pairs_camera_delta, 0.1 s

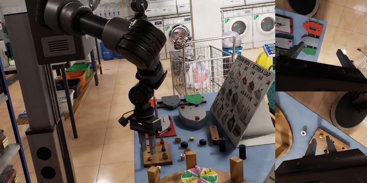R 38 204 1152, 12 95 28, -72 -11 69, 33. L 33 -252 1745, 12 95 28, -2 -28 96, 110. Base. Camera 582, -12 -95 -28

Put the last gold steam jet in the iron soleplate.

R: position x=+0 y=+3 z=+0 | L: position x=+0 y=+0 z=+0
